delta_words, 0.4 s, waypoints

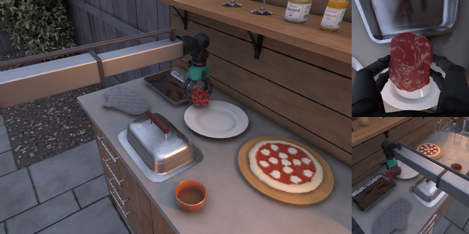R 97 590 979, 0 100 0, 88 0 48, 74, tips 19 -44 147, 18 46 147, -18 45 147, -18 -47 147. Camera 656, 0 59 81, 100 0 0

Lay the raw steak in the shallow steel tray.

R left 53 up 1 away 82 ccw 3 close 15t500505500i500494500m500494500r500507500
